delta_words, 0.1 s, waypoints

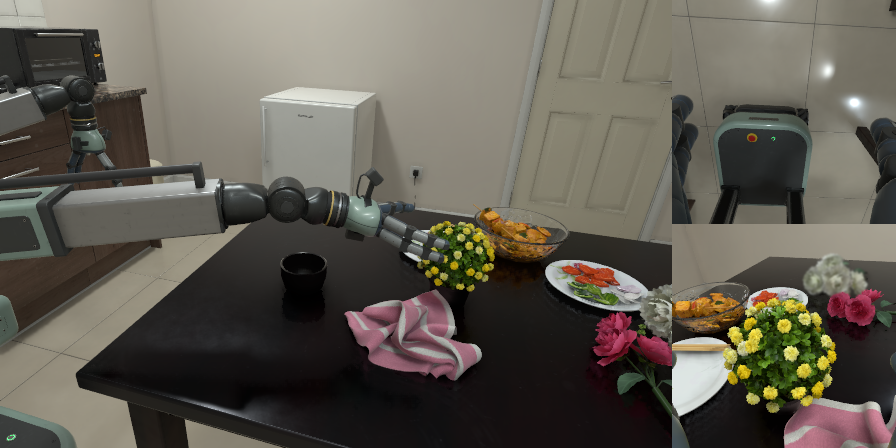R 166 310 681, 97 23 12, 12 0 -99, 126, tips 0 -87 138, 12 86 139, -12 86 139. L -638 408 1117, 0 100 0, 96 0 -28, 126, tips 0 75 145, 12 -74 147, -12 -74 147. Camera 469, 2 41 91, 100 -4 0

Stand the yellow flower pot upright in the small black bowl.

R right 19 down 26 away 9 tipaway 0t500501501i500499500m500499500 L right 0
